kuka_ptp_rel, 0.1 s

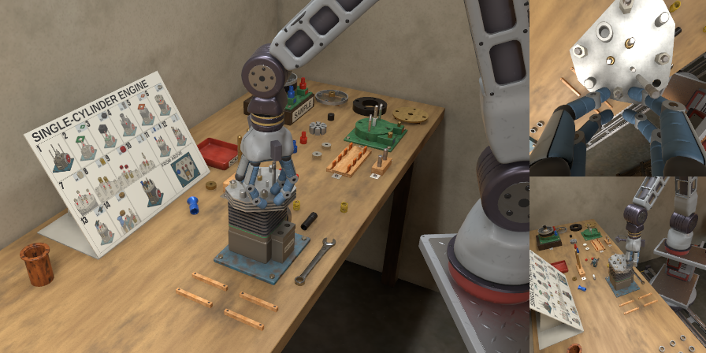R joints 17 14 122 0 44 145, 701 -126 187, 0 0 -100, -95 -31 0, 24, tips 19 -17 146, 18 22 146, -18 15 146, -18 -15 146. Torso joints 399. Base. Camera 755 752 761, -5 -85 -52, -100 6 0

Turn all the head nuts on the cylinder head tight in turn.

PTP_REL {A1 0.01, A2 0.00, A3 0.02, A4 0.01, A5 -0.01, A6 -0.78}
GRIP(26.7)
SET_thumb({thumb_x 0.1, thumb_y 1.0, thumb_z 0.8})
SET_index({index_x 0.0, index_y -1.1, index_z -0.1})
